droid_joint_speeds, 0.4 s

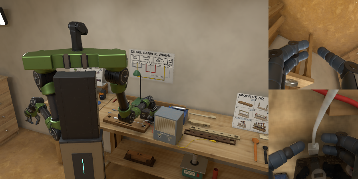R joints 33 11 80 -35 -83 -93, 454 -527 853, 11 3 -99, 44 89 7, 26, tips 0 -22 130, 12 20 131, -12 22 131. L joints 40 -20 132 -24 -76 -120, 326 449 988, 31 3 -95, -9 100 0, 15, tips 0 17 145, 12 -16 146, -12 -16 146. Torso joints 729. Base. Camera -1367 -252 2030, 91 -5 -42, -6 -100 0

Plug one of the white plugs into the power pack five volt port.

[0.00, 0.02, 0.00, 0.00, -0.01, -0.01, 0.91, 0.000, 0.020, 0.001, 0.000, -0.020, 0.000, 0.000, -0.030, -0.002, 0.00, 0.00, 0.00, 0.00, 0.00, 0.00, 0.87, 0.000, 0.000, 0.000, 0.000, 0.000, 0.000, 0.000, 0.000, 0.000, 0.000, 0.000, 0.000, 0.000]
